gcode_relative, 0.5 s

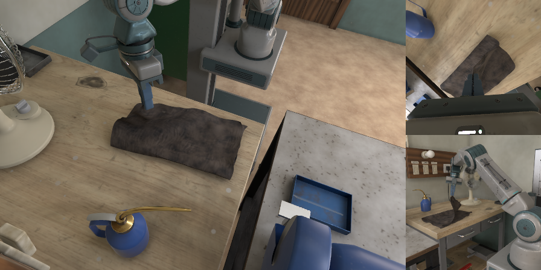R -78 -623 152, 13 -11 -99, -80 58 -17, 2. Camera 162 -979 590, -16 59 -79, 93 36 8

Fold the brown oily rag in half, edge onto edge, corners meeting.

G91 G1 X10.7 Y-16.4 Z7.6 A1.9 B2.5 C-1.6 S0.0
